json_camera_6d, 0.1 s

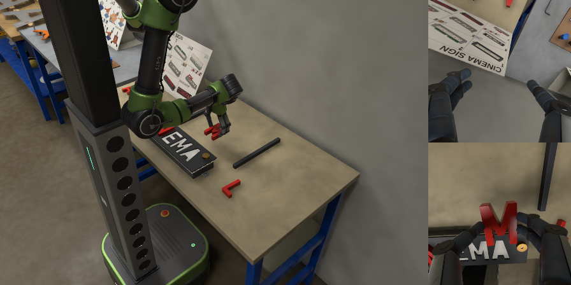R 10 -57 1380, 1 76 64, 67 48 -57, 52, tips 0 -34 145, 12 35 147, -12 35 146. L -278 -687 1771, 0 77 64, -84 -34 42, 96, tips 0 57 146, 12 -56 147, -12 -56 147. Base. Camera 961, 0 -77 -64
{"right": {"position": [0.010, -0.057, 1.380], "rotation": [0.746, -0.434, 0.504, 0.665, 0.477, -0.575], "gripper": 0.052, "thumb": [0.000, -0.034, 0.145], "index": [0.012, 0.035, 0.147], "middle": [-0.012, 0.035, 0.146]}, "left": {"position": [-0.278, -0.687, 1.771], "rotation": [-0.538, 0.542, -0.646, -0.843, -0.341, 0.415], "gripper": 0.096, "thumb": [0.000, 0.057, 0.146], "index": [0.012, -0.056, 0.147], "middle": [-0.012, -0.056, 0.147]}, "base": [0.000, 0.000, 0.000]}

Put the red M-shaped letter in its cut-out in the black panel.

{"right": {"position": [-0.063, -0.058, 1.374], "rotation": [0.752, -0.429, 0.500, 0.659, 0.489, -0.572], "gripper": 0.037, "thumb": [0.000, -0.009, 0.137], "index": [0.012, 0.014, 0.142], "middle": [-0.012, 0.014, 0.141]}, "left": {"position": [-0.278, -0.687, 1.770], "rotation": [-0.538, 0.542, -0.646, -0.843, -0.341, 0.415], "gripper": 0.096, "thumb": [0.000, 0.057, 0.146], "index": [0.012, -0.056, 0.147], "middle": [-0.012, -0.057, 0.147]}, "base": [0.000, 0.000, 0.000]}
